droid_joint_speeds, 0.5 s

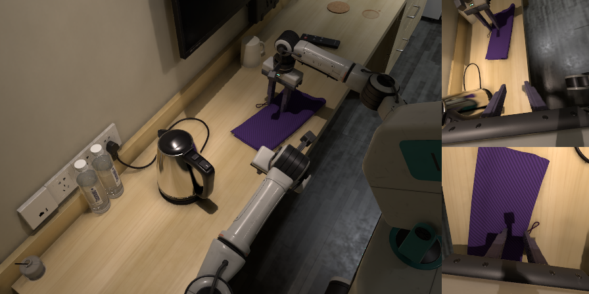R joints 97 46 -86 46 -94 95 -83, 595 -475 770, 8 -1 -100, 99 -13 8, 44. L joints 104 13 -75 104 -94 81 5, 426 -105 890, 34 -41 -85, -94 -8 -34, 51. Torso joints 127. Camera 151 481 1739, 39 -53 -75, -84 -54 -5

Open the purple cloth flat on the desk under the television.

[0.12, 0.06, -0.01, -0.12, -0.01, 0.20, -0.39, 0.77, 0.00, 0.00, 0.00, 0.00, 0.00, 0.00, 0.00, 0.60, 0.000]
